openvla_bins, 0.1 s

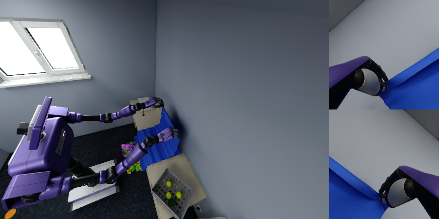R 132 277 1269, 72 23 66, 59 -70 -40, 3, tips 27 71 218, 38 99 221, 7 101 219, -22 92 213, -48 95 191. L -47 -51 1580, 72 23 66, -59 70 40, 1, tips 27 -84 214, 37 -112 219, 7 -109 220, -22 -106 213, -48 -109 191. Camera 2450, 8 -71 -70

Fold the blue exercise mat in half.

128 132 133 128 128 128 0 128 128 128 128 128 128 128 128 128 128 128 128 128 128 128 127 132 133 128 128 128 0 128 128 128 128 128 128 128 128 128 128 128 128 128 128 128
